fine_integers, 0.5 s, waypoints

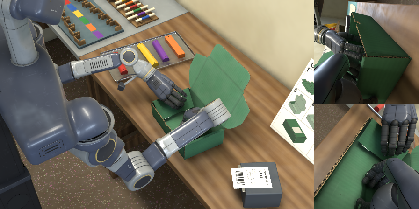R 498 -66 17, 1 1 -100, 13 99 1, 31, tips 16 26 123, 21 72 125, 4 73 125, -13 75 122, -27 77 110. L 528 76 44, 63 -21 -75, 19 97 -11, 35, tips 15 -22 124, 21 -74 125, 4 -71 124, -12 -69 122, -27 -71 110. Base. Camera -173 -942 1259, 37 61 -70, 84 -55 -3
49795,-6585,1653,1984,31239,160,3130,1614,2610,12287,2127,7188,12450,360,7293,12474,-1276,7479,12152,-2728,7685,10953,52841,7639,4352,1861,24190,-2277,3529,1535,-2211,12385,2085,-7365,12475,390,-7115,12439,-1233,-6880,12172,-2725,-7115,10955,0,0,0

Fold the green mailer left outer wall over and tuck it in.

49627,-6777,561,1957,31341,42,3861,1498,2114,12409,2139,7350,12545,360,7453,12564,-1279,7484,12148,-2728,7689,10950,53878,7701,2709,1817,23030,-2128,1251,1440,-3869,12036,2090,-6271,12373,392,-6580,12397,-1232,-6567,12171,-2733,-6778,10956,22,6,1
